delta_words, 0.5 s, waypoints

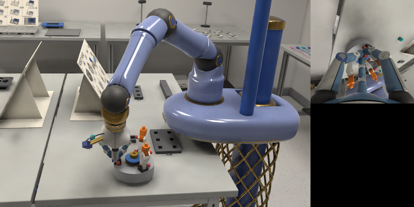R -97 591 974, -4 91 41, -8 -41 91, 3, tips 0 -4 144, 11 4 146, -11 5 146. Base. Camera 1526, 2 39 92, 100 -4 0

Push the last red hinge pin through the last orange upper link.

R down 1 away 2 tipaway 0 close 3t500501499i486498493m514497493 B500500500
